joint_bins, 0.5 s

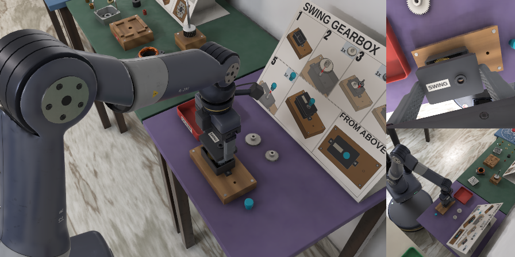R joints -29 33 81 0 66 18, 470 231 921, 0 1 -100, 20 -98 -1, 81. Torso joints 430. Camera 296 -266 1564, 15 65 -75, 95 -30 -7

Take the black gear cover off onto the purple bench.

147 127 114 127 143 110 165 128
